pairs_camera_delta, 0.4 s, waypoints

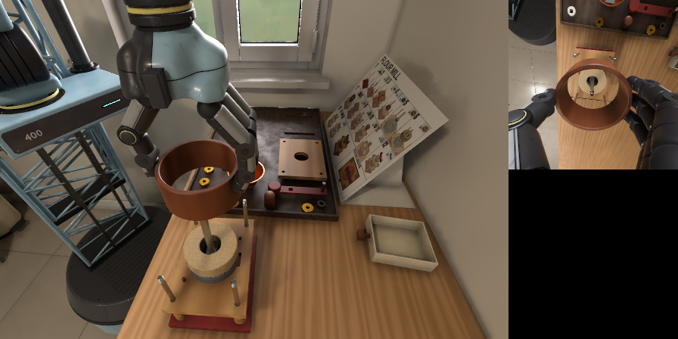R -80 -8 348, 3 75 67, 100 0 -4, 112, tips 0 -68 176, 30 60 178, 0 68 178, -30 61 178. Camera 1364, -3 -75 -66

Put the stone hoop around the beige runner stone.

position x=-3 y=+66 z=+17 rotation rx=-0.5 ry=+1.9 rz=+1.4 grip=-15 thumb thumb_x=+0 thumb_y=+33 thumb_z=-2 index index_x=+0 index_y=-20 index_z=-1 middle middle_x=+0 middle_y=-18 middle_z=+1 ring ring_x=+0 ring_y=-20 ring_z=+0
